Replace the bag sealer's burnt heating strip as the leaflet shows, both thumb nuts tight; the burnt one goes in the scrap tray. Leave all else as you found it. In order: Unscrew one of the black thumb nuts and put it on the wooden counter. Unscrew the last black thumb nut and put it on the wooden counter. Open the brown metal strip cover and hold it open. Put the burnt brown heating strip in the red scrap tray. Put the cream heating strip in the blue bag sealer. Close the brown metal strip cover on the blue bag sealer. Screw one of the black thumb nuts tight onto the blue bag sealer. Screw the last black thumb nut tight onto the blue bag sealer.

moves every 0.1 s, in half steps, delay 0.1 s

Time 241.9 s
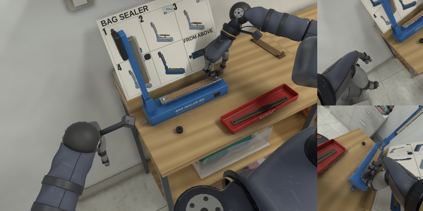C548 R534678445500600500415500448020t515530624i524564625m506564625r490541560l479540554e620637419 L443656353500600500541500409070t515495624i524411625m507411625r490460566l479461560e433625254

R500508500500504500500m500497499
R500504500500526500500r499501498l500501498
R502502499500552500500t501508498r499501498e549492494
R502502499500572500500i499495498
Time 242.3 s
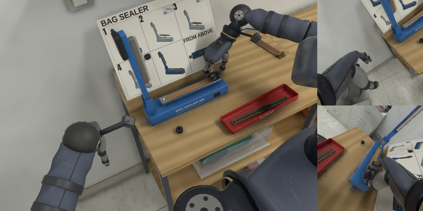C548 R534679445500600500408500460020t515530624i523564625m507564625r490543557l478541552e625637418 L443656353500600500541500409070t515495624i524411625m507411625r490460566l479461560e433625254

R502502499500582500500t502509498m500497499l500500499
R502500499500586500500t502508498
R502500499500584500500t502509498
R499502498500582500500i499494498m500495498e511498496
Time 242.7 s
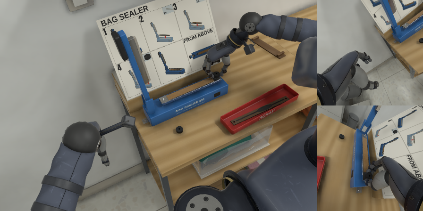C548 R534679445501600500401501512019t515530624i523564625m507565625r490543556l478542551e633634417 L443656353500600500541500409070t515495624i524411625m507411625r490460566l479461560e433625254

R499502498502586499500e493530498 Le500502500
R500502500502592499500e475546502
R500502500500600500500 L500500500
R500500500500606500500
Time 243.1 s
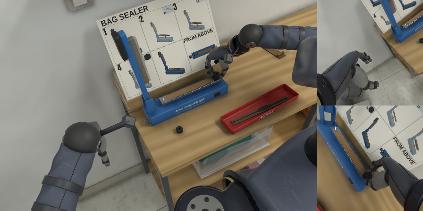C548 R534679444500600500435500576019t515530624i524564625m507564625r490543556l478542551e629640417 L443656353500600500541500409070t515495624i524411625m507411625r490460566l479461560e433625254

R500500500500600500500t501505499i499497500m500498500
R500500500501582497500t499500500i500500501m500501500
Rt500499500i500502500m500502500
R502502499499486498500t500498500i500503500m500503500
